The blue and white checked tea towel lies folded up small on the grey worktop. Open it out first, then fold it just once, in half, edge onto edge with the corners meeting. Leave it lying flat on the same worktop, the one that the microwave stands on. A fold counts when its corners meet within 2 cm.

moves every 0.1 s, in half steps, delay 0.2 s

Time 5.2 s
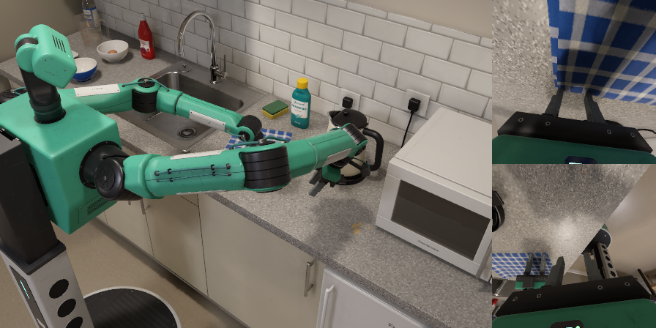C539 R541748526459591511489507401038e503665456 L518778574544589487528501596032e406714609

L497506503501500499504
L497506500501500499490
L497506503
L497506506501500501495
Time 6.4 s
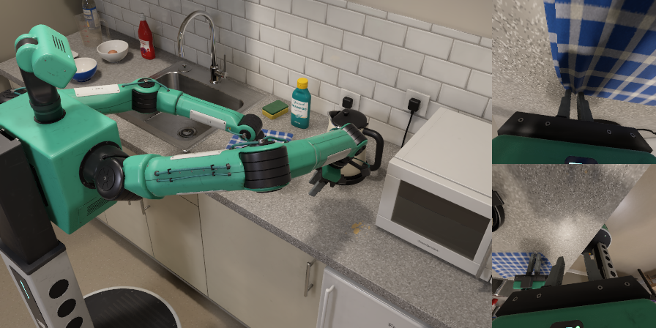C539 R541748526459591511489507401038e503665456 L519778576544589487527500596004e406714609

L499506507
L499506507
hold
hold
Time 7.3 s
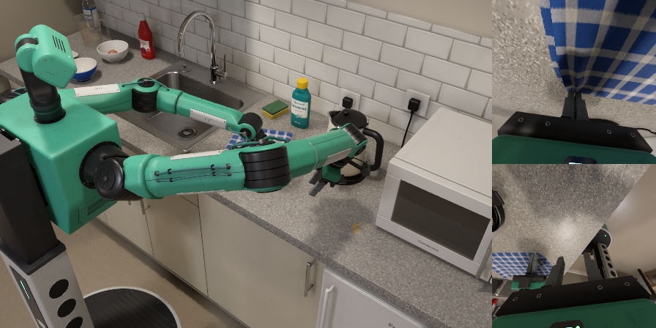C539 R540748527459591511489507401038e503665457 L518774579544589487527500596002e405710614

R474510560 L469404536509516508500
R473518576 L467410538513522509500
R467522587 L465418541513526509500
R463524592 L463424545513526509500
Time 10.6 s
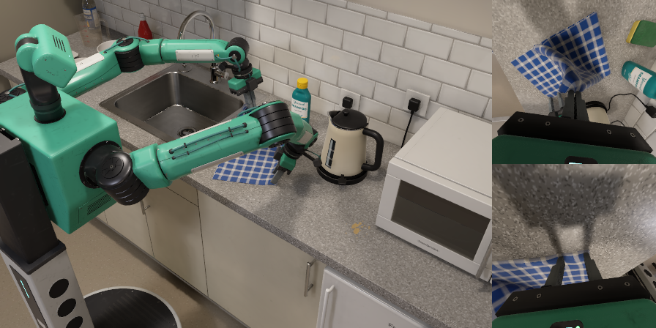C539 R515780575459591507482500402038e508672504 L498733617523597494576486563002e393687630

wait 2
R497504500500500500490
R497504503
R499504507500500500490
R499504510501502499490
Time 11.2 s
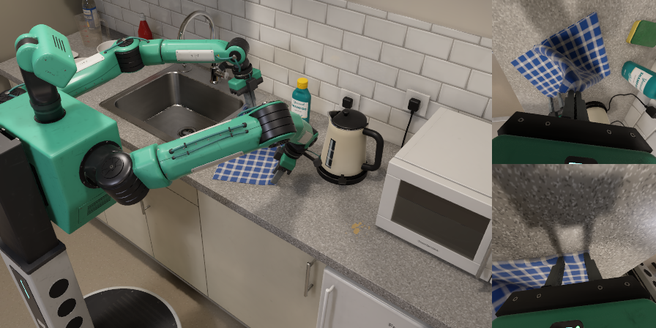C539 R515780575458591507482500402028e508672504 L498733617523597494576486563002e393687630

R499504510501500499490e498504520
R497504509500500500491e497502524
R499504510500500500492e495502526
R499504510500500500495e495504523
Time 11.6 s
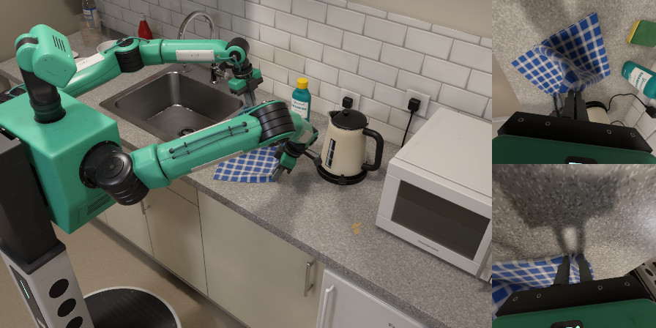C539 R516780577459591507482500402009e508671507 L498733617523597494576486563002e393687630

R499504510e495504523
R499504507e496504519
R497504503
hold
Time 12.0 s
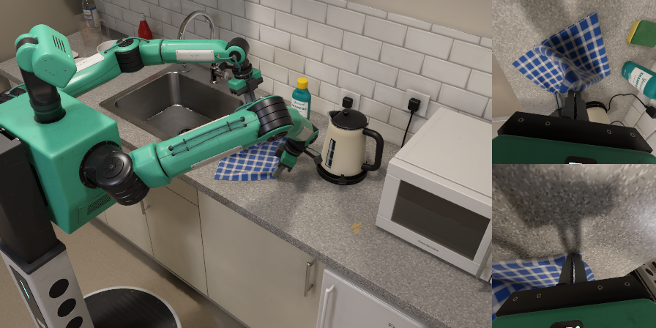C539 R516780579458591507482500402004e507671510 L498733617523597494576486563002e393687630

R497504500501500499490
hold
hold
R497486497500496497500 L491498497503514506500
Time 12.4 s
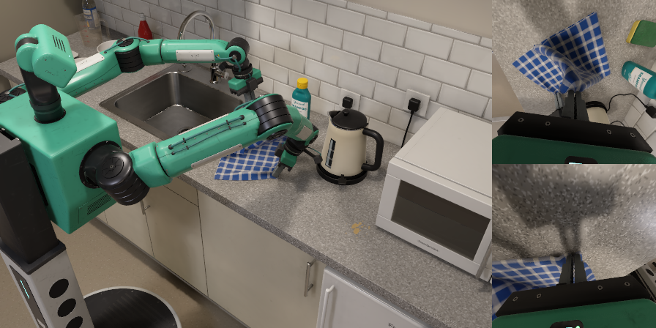C539 R516780579458591507482500402004e506670510 L498733617523597494576486563002e393687630

R500466497501490493500e500490489 L486496495506530511500
R503452494503486491500e502488477 L481494491507536512500
R505448489501486493500 L476492488510536512500
R509446487501486493500 L471492484510536512500
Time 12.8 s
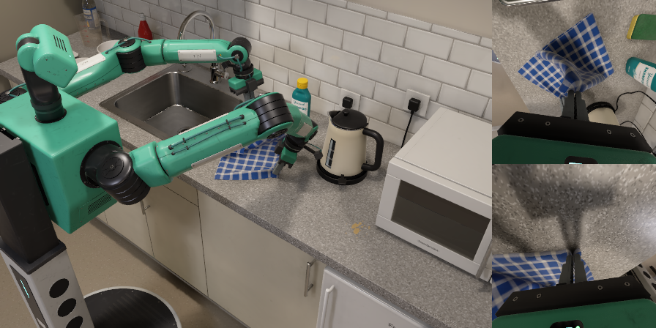C539 R517775579461592506488501401004e506668507 L496733616515599494586490549002e394686628

R511446485501486493500 L466494484507536512500
R514446485501484493500 L463494484507536512500
R516444482501484493500 L461492483507536512500
R517436473503482491500 L454490476509538508500
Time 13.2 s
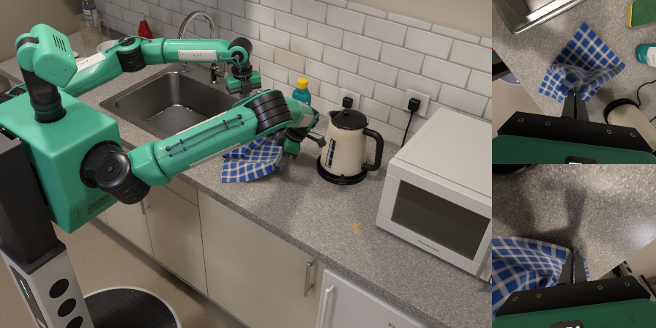C539 R520764576466594503499503400004e505662502 L490732613505600497597496524002e395684627

R518428457502478489500 L447490472507538504500
R515424437502476489500 L440488468506534500500
R512424420502476489500 L434486465503532500500
R510428411501478490500 L431486465503530500500
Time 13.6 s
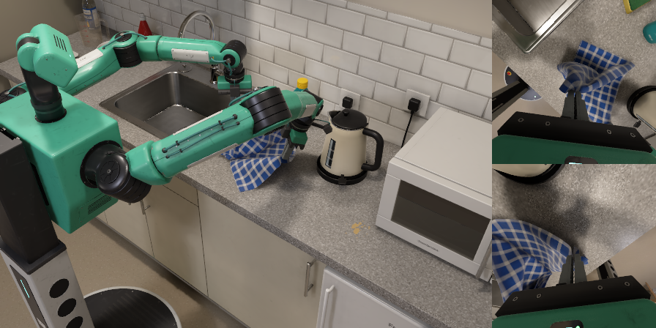C539 R525748565473596501517505402004e503654491 L478730606502600503600498494002e390681632

R510434405500480489500 L432486464503528500500
R510438402501480490500 L432488464504528498500
R507442399501480490500 L431486465504528498500
R505448395500480489500e470500403 L428486463503528497500
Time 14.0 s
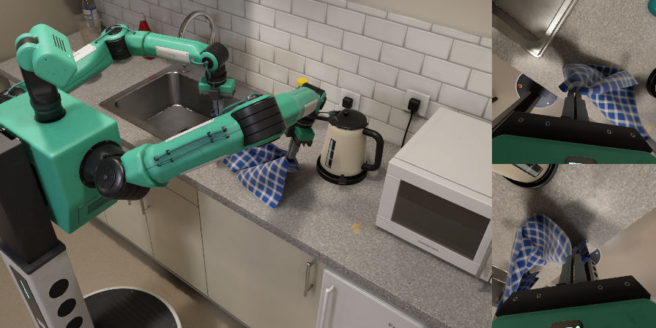C539 R527736548480598500530506405004e498649470 L466728599503600505597498476002e382679639

R504456394500478489500e469508405 L425486460501528499500
R502464398500480492500 L425486463503524500500
R502474401500484492500 L428486463503518500500
R501480405500486492500 L431488463503514500500
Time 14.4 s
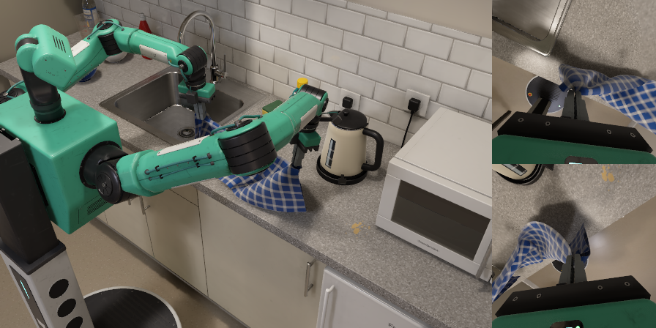C539 R529726524488599499545505411004e492652447 L449725590506600507589498455002e375677644

R500484407500486494500e468536423 L431486463503514500500
R497484407500486494500e462528429 L428486463503512500500e482480505
R494484407498486493500e454516435 L427488464503512500500
R493484405500484492500e444502440 L427486464503514500500
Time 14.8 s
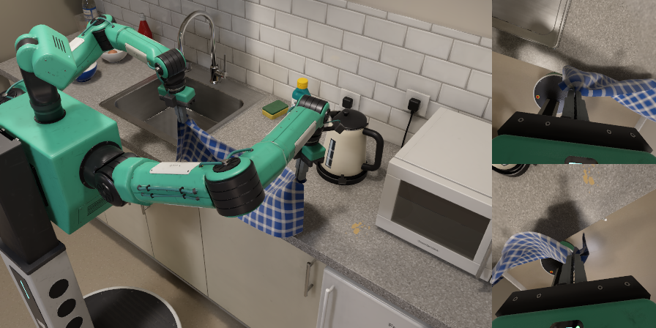C539 R529723505493600500555504416004e484660428 L435723582507599509585498447002e370673646

R496490411500484492500 L432490467504516501500
R501508443500484492500 L458510483504514501500
R511532480498486493500 L489534503503512500500
R523554513 L514552524
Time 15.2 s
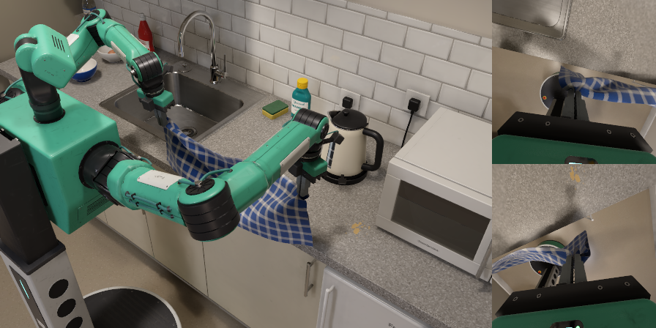C539 R529722490499600501563501422004e473660417 L424722576508599511579500439002e368671647

R534562534501500499500 L528562537
R544560555510506493500 L543562554505500494500
R555556568516510485500 L555558568514500488500
R560550576521512484500 L562550574518502484500
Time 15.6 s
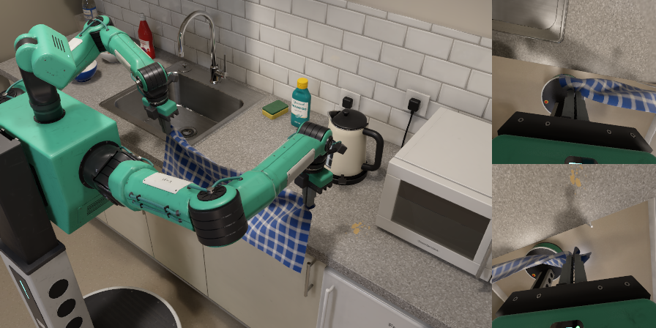C539 R538736499502600504563501423004e482669420 L432737586510599513578500437002e367679650

R562544577521512484500 L563544576516502485500
R549534559514508488500 L547536561510500490500
R532526533507506493500 L531526543505500494500
R523520522 L522520529
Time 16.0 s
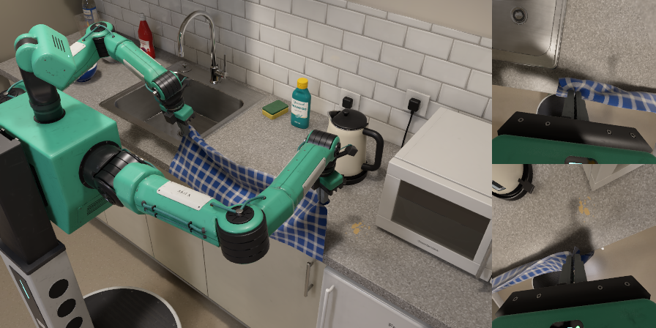C539 R549745512511598514559505419004e493690426 L443745599517596522577500437002e366684651

R518520522501502499500 L521518525503500497500
R518522531501502499500 L522522526
R530534541 L531536540
R543552557 L543554557
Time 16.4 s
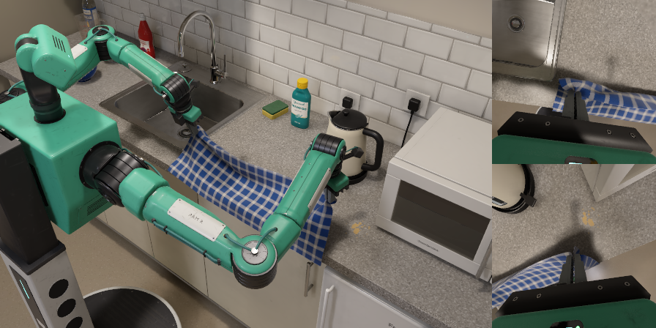C539 R554750518513598516557506418004e497718434 L448750605519595524577500436002e367687652

R552564568 L553564566
R553566569 L555564568
R549560562501500499500 L549558559
R543554554 L543552554
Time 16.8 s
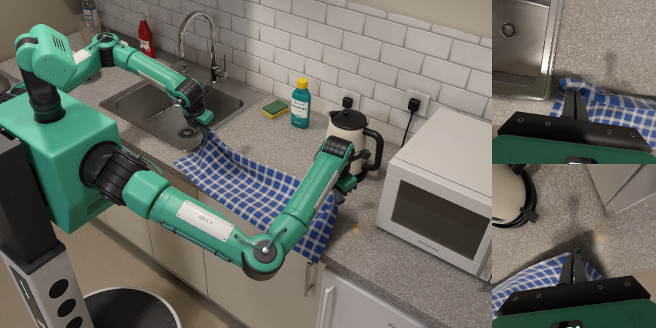C539 R565763532513598516557506418004e502733452 L459763619519595523577501437002e369695651

R540552548 L541548550
R538552547 L538548547
R532544539 L532542539
R522532526 L522530526
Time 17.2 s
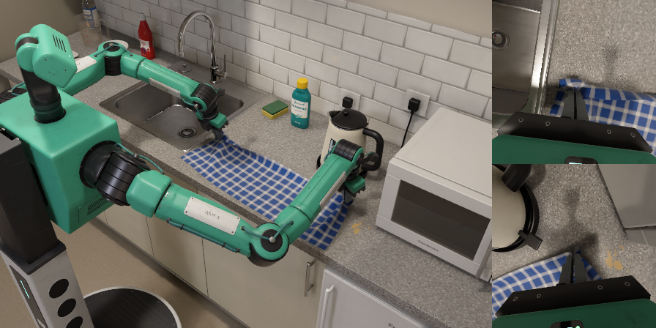C539 R574775543513598516557506418004e505738467 L468774630519595524577501437002e372703649

R510516512 L509516514
L502504504
hold
hold
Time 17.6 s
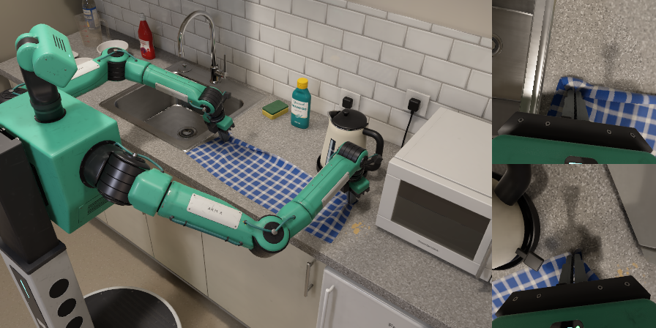C539 R577779547514598516557506418004e505740472 L471779634519595524577500436002e374706648

hold
hold
R501506496500500500510 L494500503500500500511
R504510490500500500518 L489500506500500500520
R505510489e497508506 L488500507
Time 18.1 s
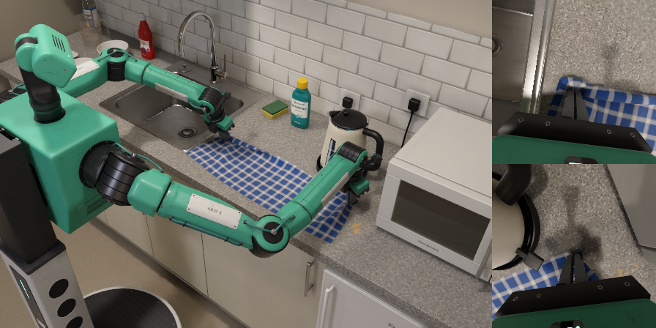C539 R578780546513598516557506418017e505740472 L471779634520595524577500437002e374706648

R502504489500500500509 L488500507500500500528
R501504490 L490500507
R502504489500500500508 L492500506500500500514
R502504489 L490500505
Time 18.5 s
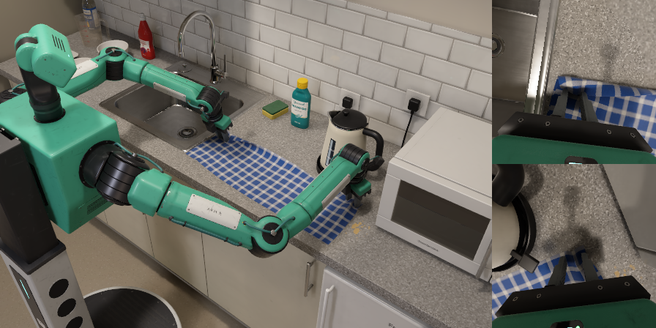C539 R579780545514598516557505418030e505740472 L469779636520595524577500436030e372705649

R504500490 L490496505
R503478494 L492476503
R501454496500502503500 L493454496499500501500
R494442486496506504500 L481446479492500506500
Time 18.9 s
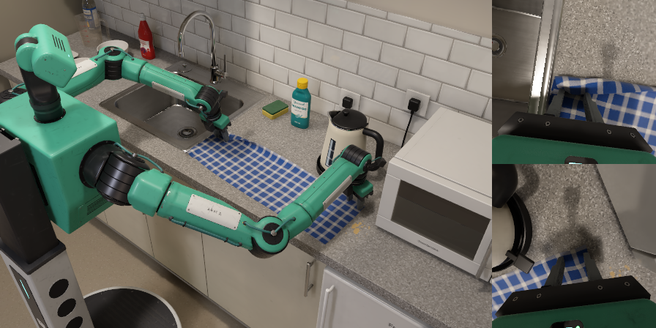C539 R580779544513598516557505418038e505739472 L468777636519595524577500436038e370704650

R483450471492512509500 L466454463486500512500
R466464452490514510500 L449468444484500515500
R453478436490514510500e497478445 L438480428484500515500
R447488428490512510500e491476428 L431488422485500513500
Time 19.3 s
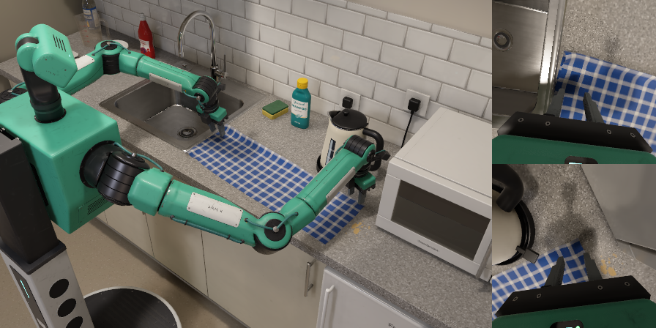C539 R577769538509599510551504414038e506735469 L462768629513598516577500436038e368700652

R444490425492512509500e486478427 L429490420488500510500e488496507
R441492426493510507500 L429494420488500510500e488498507
R442494427493508507500 L431496422489500509500e493502504
R442496427493508507500 L431498422489500509500e496508502
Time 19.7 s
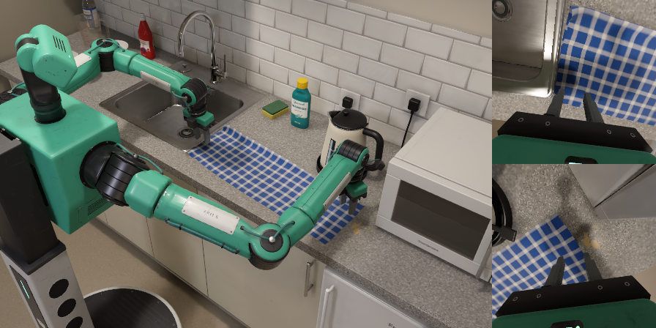C539 R566767522504600503543501410038e503729452 L448766612505600506577500436038e365699654

R445496432496508507500e489486459 L435500429490500507500e496506502
R465496456e486468457 L457500455
R484498482e496464477
R496498496500500500500 L496500499
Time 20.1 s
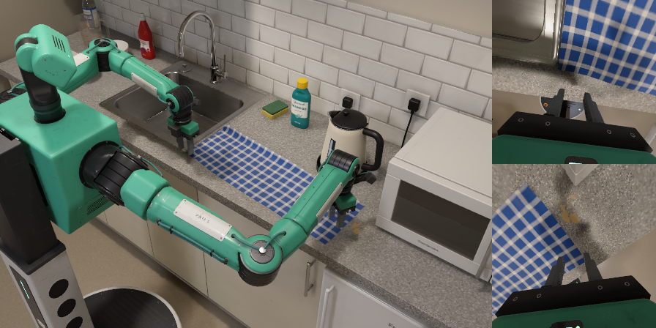C539 R557767510500600500539500408038e499721437 L436766598501600501577500436038e363699655

L499498501499500501500
hold
hold
hold
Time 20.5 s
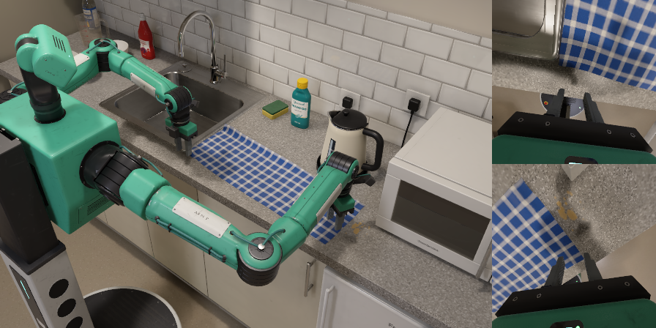C539 R557767509500600500539500408038e499719436 L436766598500600500577500436038e363700655

R496498496 L497498497
R496498496 L498498496
hold
hold
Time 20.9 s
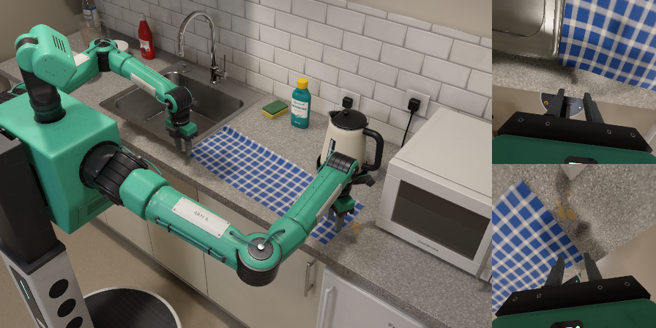C539 R556767509500600500539500408038e499719436 L436766597500600500577500436038e364700654

hold
R483516501500502500500 L506518522500504500500
R468534502499506499500 L517538546500508500500
R461546504499508499500 L520550555500512500500
R465544503501506499500 L517546549500514500500
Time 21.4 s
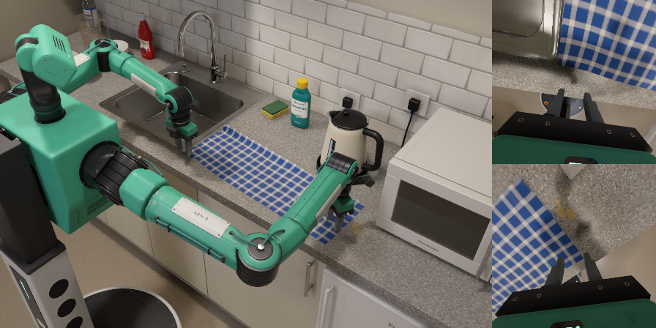C539 R554770509499600500538500407038e498718434 L438769600500600500576500435038e363702655

R477536501501504499500 L509536531501510499500
R490524499 L503526511
R497518500500502500500 L499518501
R499514499 L499514499
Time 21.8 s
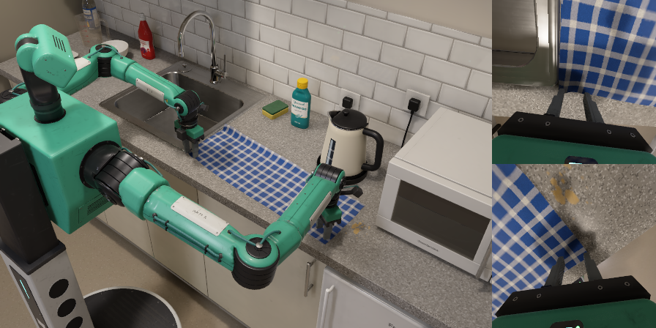C539 R549779509500600500534500406038e497716432 L441779609500600500571500429038e362706655

R497506500 L497508500
hold
hold
R494502503500500500490 L498504496499500501490
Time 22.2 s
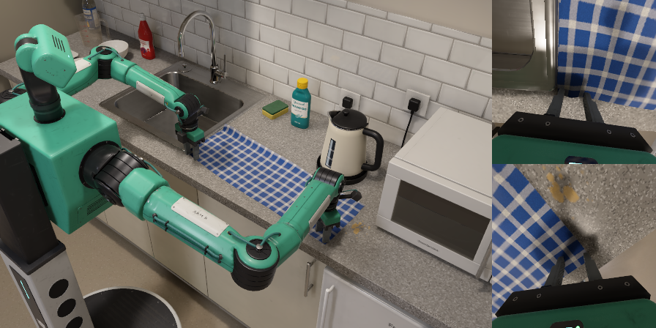C539 R549781509500600500533500406038e497718432 L441780609501600500571500429038e362707655

R493500507500500500490 L501502493499500501490
R495500509500500500490 L504502493501500501490
R495500509500500500490 L505502491501500501490
R495500509500500500490 L504502493500500500491
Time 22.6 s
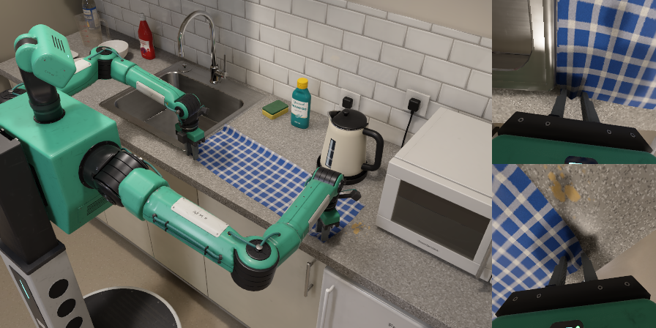C539 R548781510500600500533500406019e497718433 L442780608500600500570500429018e363707654

R493500510500500500491 L503502491499500501491
R493500510500500500495 L503502491
R493500510 L504502490500500500495
hold
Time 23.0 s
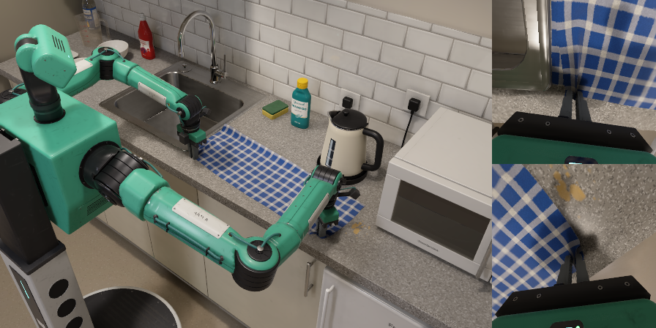C539 R548781513500600500533500406002e497720434 L444780607500600500570500429008e365708653

hold
L499502499
hold
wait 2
R499476513 L507476504
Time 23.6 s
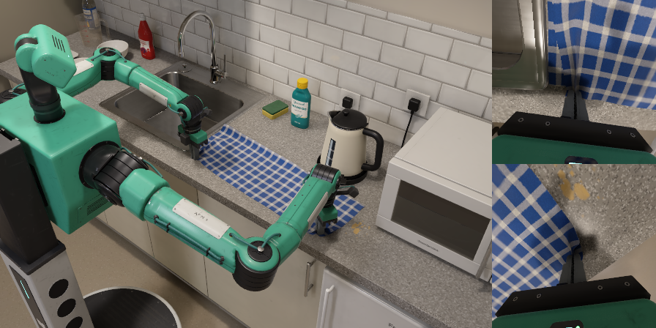C539 R547781513500600500533500406002e497721435 L444780606500600500570500429002e366708653

R502448524 L517448508
R508422527503498497500 L524424512503498497500
R515410522505494494500 L523412516505496494500
R518398519508492494500 L520400516507494493500
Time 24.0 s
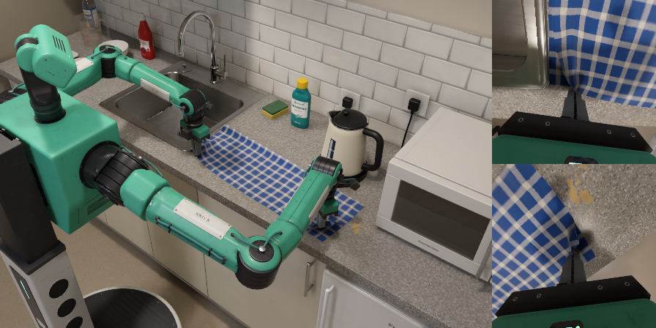C539 R549772517501600500534500406002e499722438 L448771608501600501571500429002e367703653

R518392519508494494500 L520394516508494494500
R519390521507494493500 L520392516508494494500
R520392519507494493500e521486536 L520394516507494493500e505436489
R520392519508494491500e524470536 L519394521508494491500
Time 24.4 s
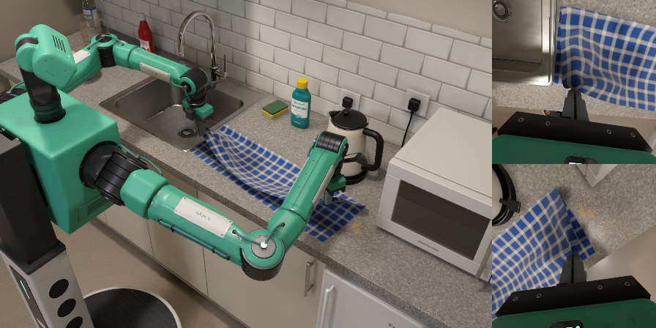C539 R553750522505600506538504408002e502721443 L453749611505600506574500432002e368691652

R520390519508494491500e522464535 L518392519510494493500
R519390523507492493500e524460542 L518394522508494494500
R521392525507494493500e524454544 L521394522507496493500
R522392529507496493500e521450545 L522396526507498493500
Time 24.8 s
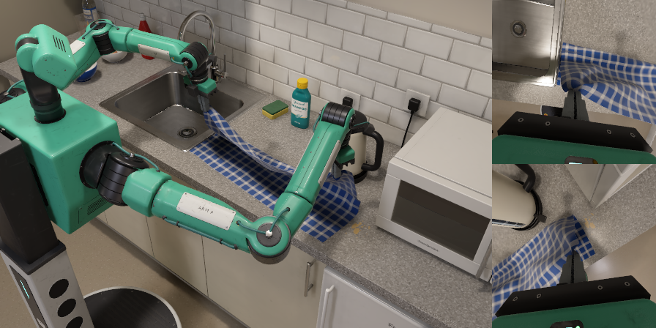C539 R558727526510599512543506410002e506713450 L457726616510599513576500436002e368677649

R521392530510498493500e521444547 L522394529508498494500
R522392532510500493500e520442549 L522396532508498494500
R522394532507500493500 L524396533507500493500
R525396535507500493500e510428553 L525396535508500491500
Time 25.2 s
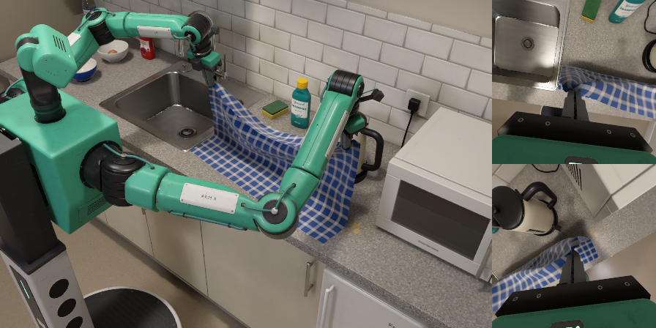C539 R564704533514597518545510411002e510701459 L463704622514597518577500437002e369666644

R527398539507500493500e503414547 L528398537510500493500
R529396536508500491500e500414552 L530400539510500493500
R528400540508500491500e496420560 L531402540510500493500
R528416540507500493500e495432567 L530418539
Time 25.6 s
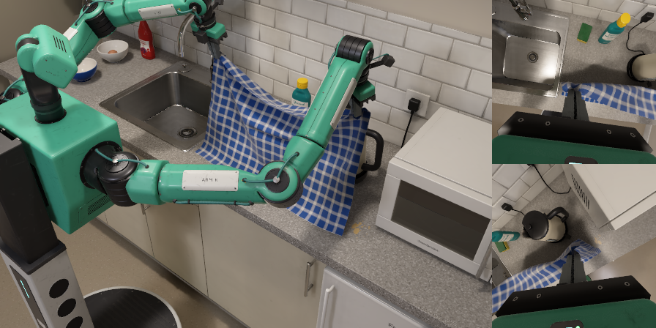C539 R571683541519596523546512412002e512685471 L469682630519595523577500436002e372657637

R525432537504500496500 L527434536504500496500
R522454532 L524454530
R516468524501500499500 L516468524
R506484511 L506484511
